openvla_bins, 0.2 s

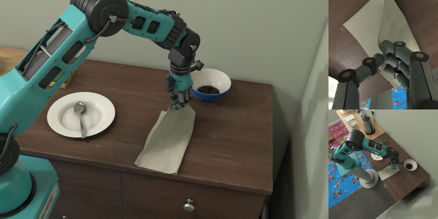R 41 -22 1304, -4 74 67, 70 50 -51, 0, tips 0 -6 119, 19 5 122, 0 9 123, -19 5 122. Camera 962, 3 -75 -67

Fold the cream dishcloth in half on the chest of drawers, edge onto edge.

127 128 130 128 130 129 1 128 129 128 128 126 128 128 128 128 128 127 128
